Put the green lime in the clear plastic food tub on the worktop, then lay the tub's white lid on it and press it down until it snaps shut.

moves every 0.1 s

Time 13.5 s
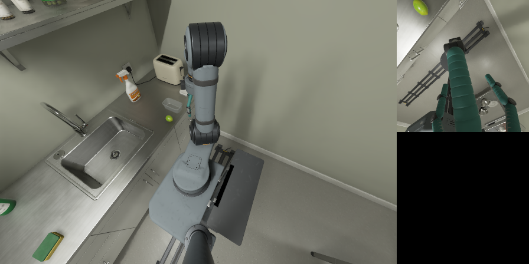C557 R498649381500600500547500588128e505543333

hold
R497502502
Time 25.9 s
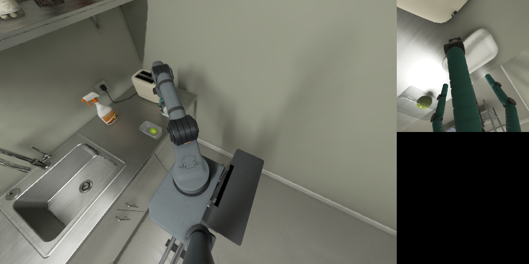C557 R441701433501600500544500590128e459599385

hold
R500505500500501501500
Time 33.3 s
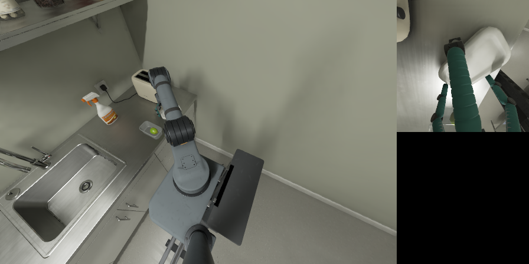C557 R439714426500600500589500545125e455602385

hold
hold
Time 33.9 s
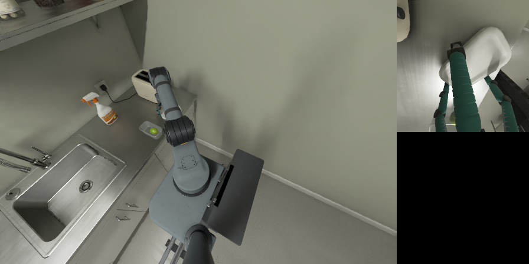C557 R439714426500600500589500545114e455602385

hold
hold
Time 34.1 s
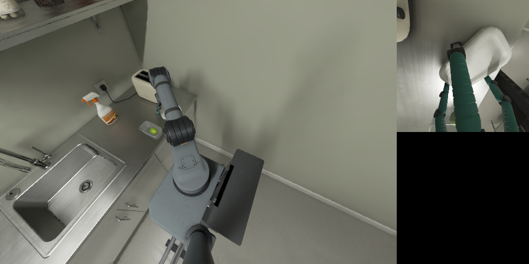C557 R439714426500600500589500545114e455602385

hold
hold
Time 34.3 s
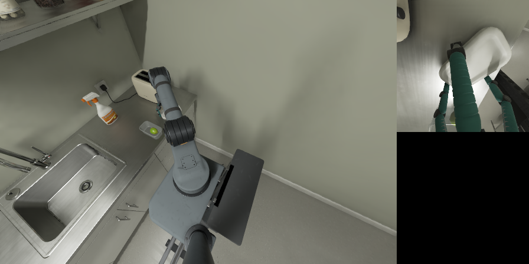C557 R439714426500600500589500545114e455602385

R500498500
R500494500
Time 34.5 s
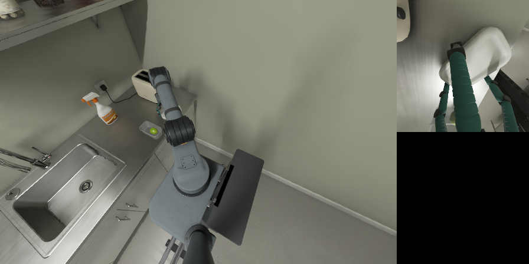C557 R439713426500600500589500545114e455601385

R500486500
R500477500500502500500
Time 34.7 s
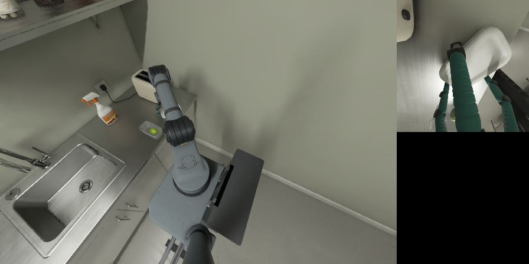C557 R439710426500600500589500545114e456599384

R499470498500506500500
R498466495499512500500
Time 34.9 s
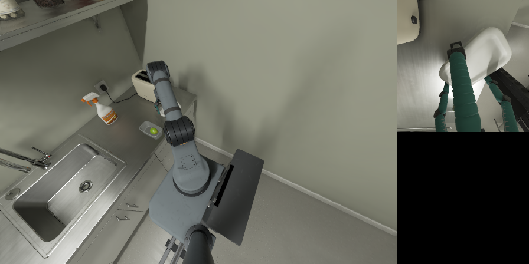C557 R439703426499600501592500539114e456594383

R496466492499516501500
R494471487499517501500
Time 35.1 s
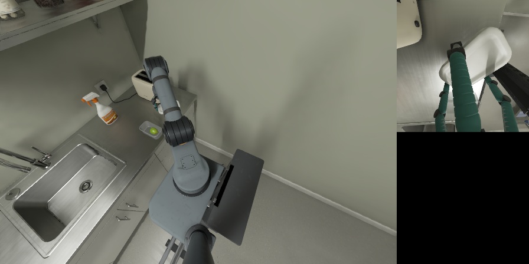C557 R438695424498600501596501527114e456587381

R492478483499517501500
R490484479499518501500
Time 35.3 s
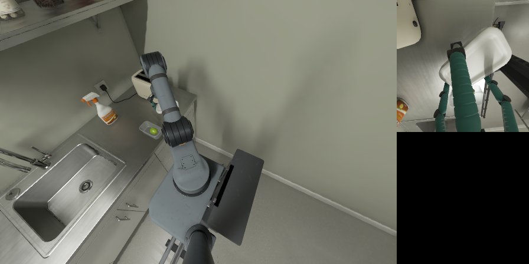C557 R436691420497600501599502514113e455582378

R488490477500518501500
R488495476500517501500
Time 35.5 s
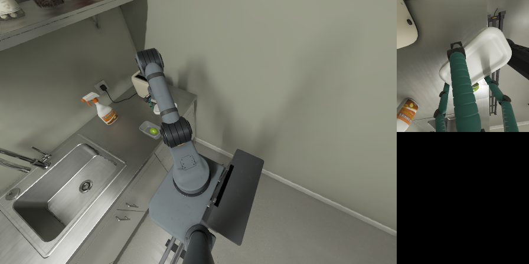C557 R433689415497600501600503500113e454577374

R488498475499517501500
R488499475499517501500
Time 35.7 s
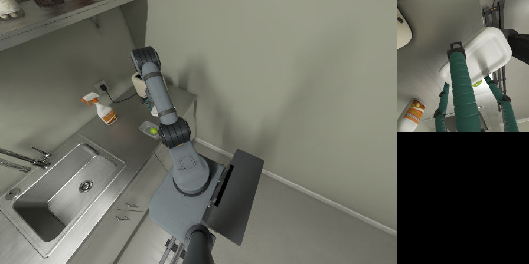C557 R431689409496600501599504487113e452574371

R487500475499517500500
R486501473499517501500
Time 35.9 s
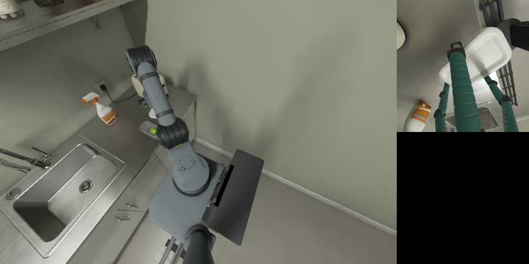C557 R427689404496600501596505474113e449572368

R486501472500516501500
R487501473500515501500
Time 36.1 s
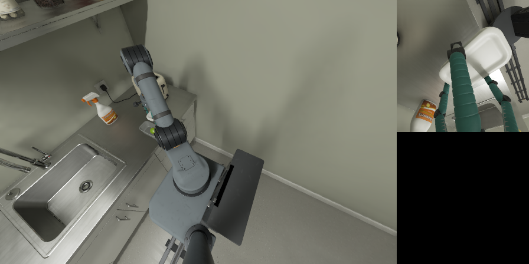C557 R425689399495600502593506465113e447570365

R489501477499512500500
R492500483499508500500
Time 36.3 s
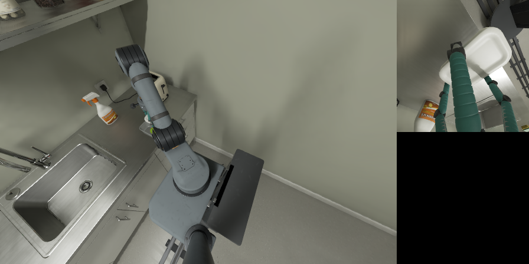C557 R422689393495600502589506455113e444568362

R495500489500504500500
R498500495500502500500
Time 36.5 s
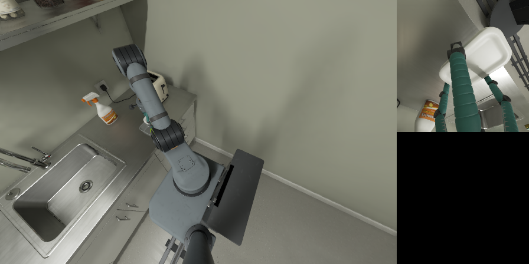C557 R422690391495600503588506452113e443567360

R499500499
R500500500
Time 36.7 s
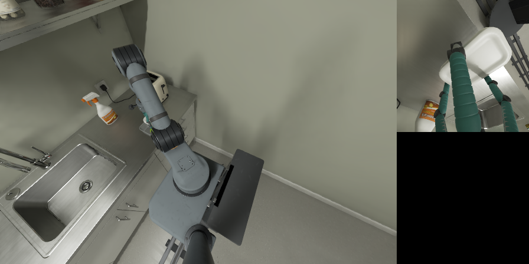C557 R421689391495600503588506452113e443567360

hold
R500500500
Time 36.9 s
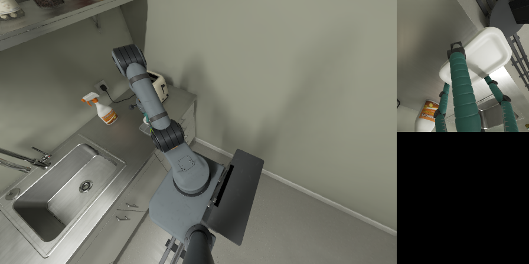C557 R422690391495600502588506452113e443567360

hold
hold
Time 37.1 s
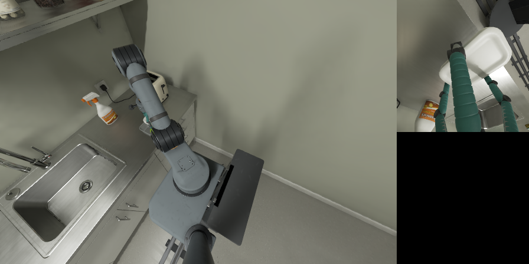C557 R421690391495600502588506452113e443567360

R495501497500500502500
R490502493498501504500
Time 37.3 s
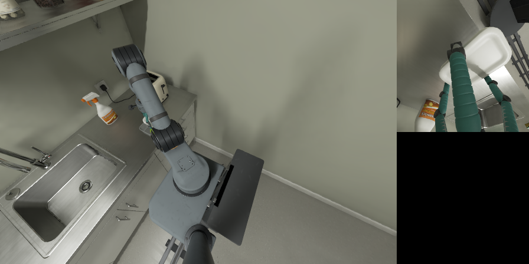C557 R420690390493600502587507452113e442567360

R484504488496501506500
R480506485495501508500
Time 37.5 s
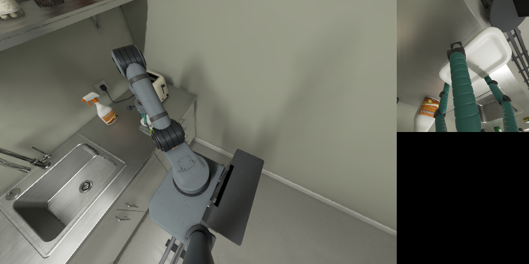C557 R417691388490600500587509451113e442568360

R483508488496501507500
R489510492498501504500
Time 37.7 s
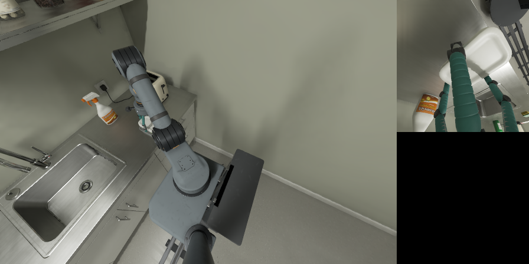C557 R413693385484599497586512450113e441569361

R495510496499501502500
R498510498
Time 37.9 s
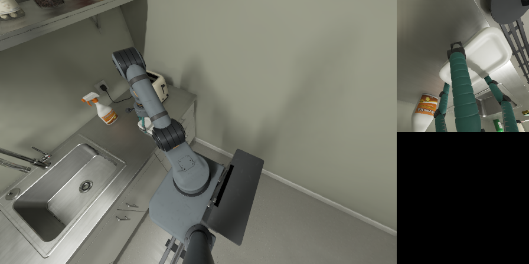C557 R412695384484599496585512449113e440571362

R499509499
R499508500
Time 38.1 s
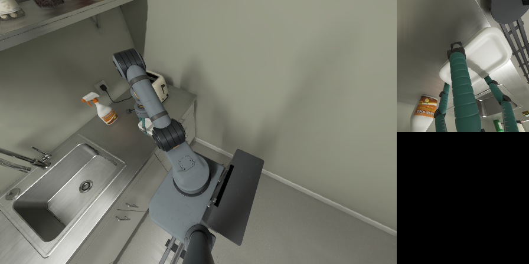C557 R412697384483599496585512449113e440572363

R498505501
R497502502
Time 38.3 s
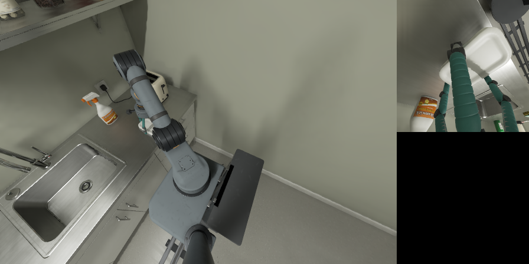C557 R412698384483599496585512449113e439573363

R496500502
R495500501
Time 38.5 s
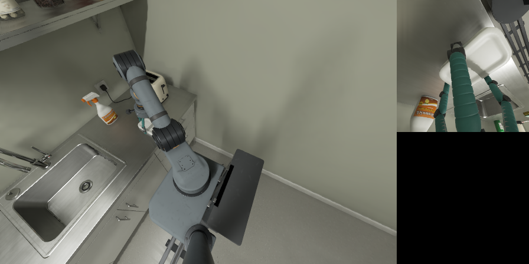C557 R410698384483599496585512449113e439574363

R495500499
R496500497
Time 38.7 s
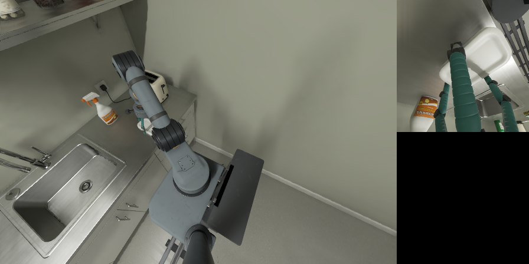C557 R409698384483599496585512449113e438574363

R497500496
R498500496
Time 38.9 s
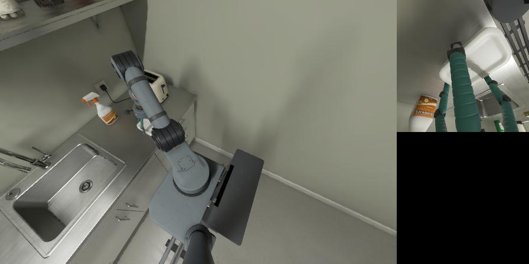C557 R409698383483599496585513449113e437574362

R499501498
R499503499
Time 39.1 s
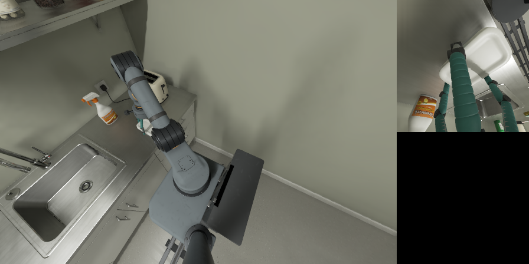C557 R409698383483599496585513449113e437574362

R499505499502500497500
R499506499504500494500
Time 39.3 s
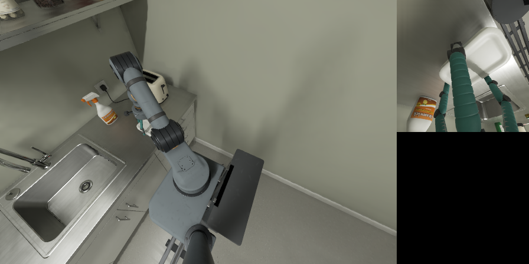C557 R408700382486599498586511450113e436575361

R499506499505500493500
R499505500504500494500
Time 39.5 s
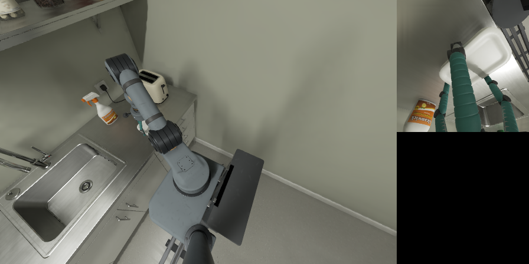C557 R408701383490599501586509450113e433575360

R500504500503500496500
R500503501
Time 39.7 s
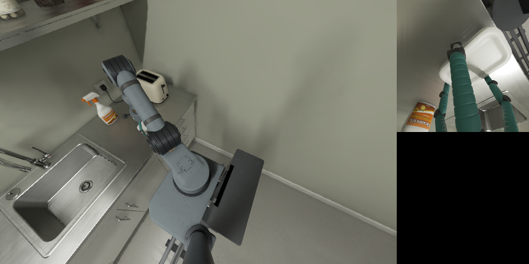C557 R408702383494600503586507450113e430576358

R500502501501500499500
hold
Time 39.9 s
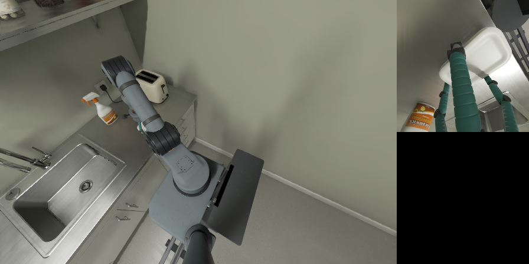C557 R408702383495600504586506450113e429576358

hold
hold
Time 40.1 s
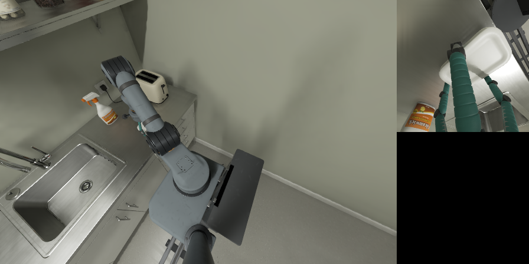C557 R408702383495600504586506450113e429576358

R500502500
R500504500
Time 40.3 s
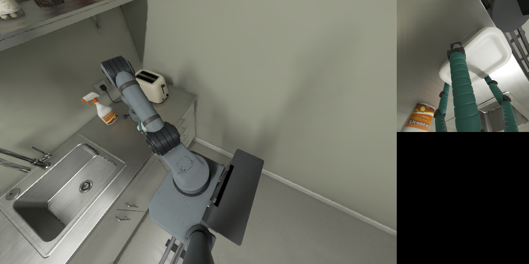C557 R408702383495600504586506450113e429576358

R500506500
R500508500
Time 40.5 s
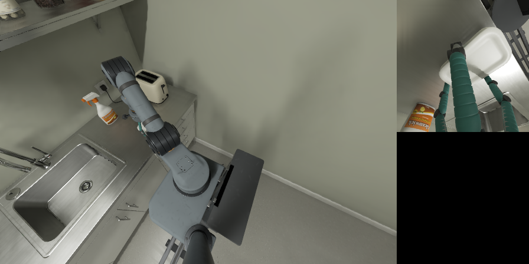C557 R408702383495600504586506450113e429577358

R500508500
R500509500
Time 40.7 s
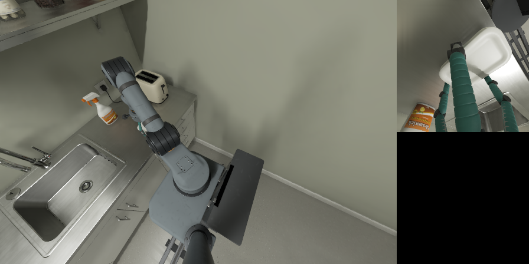C557 R408702383495600504586506450113e428577359

hold
hold
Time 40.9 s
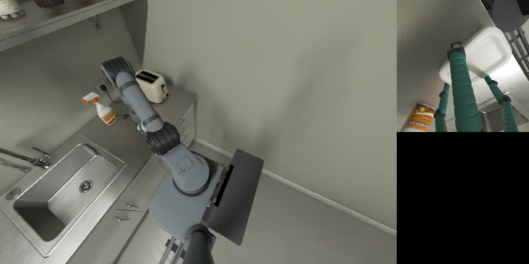C557 R408702383495600504586506450114e428577359

R500505500
R500501500
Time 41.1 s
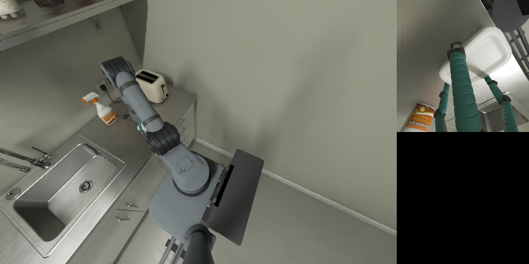C557 R408702383495600504586506450113e429577358

R500495500
R500490500
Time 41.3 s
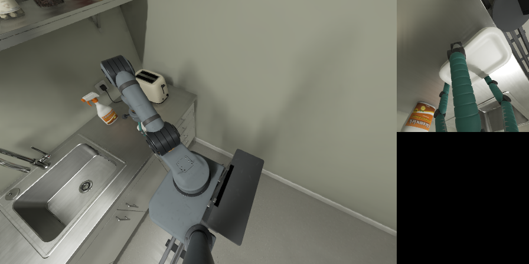C557 R408701382494600504586507450113e430576357

R501489500
R500493500
